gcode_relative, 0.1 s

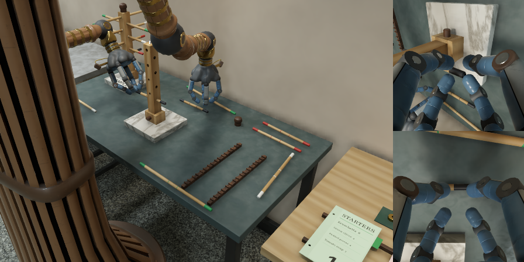R 696 -104 824, 0 0 -100, -81 -58 0, 40, tips 0 -30 179, 30 0 179, 0 30 179, -30 0 179. L 481 129 911, -10 -60 -79, -61 67 -43, 25, tips 0 22 179, 22 0 179, 0 -22 179, -23 0 179. Camera -573 -857 1657, 70 44 -56, 53 -84 1

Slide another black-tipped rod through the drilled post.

T1 G91 G1 X0.0 Y0.0 Z0.0 A0.0 B0.0 C0.0 S40.5
T2 G91 G1 X-0.3 Y-2.9 Z0.0 A0.0 B0.0 C0.0 S25.4
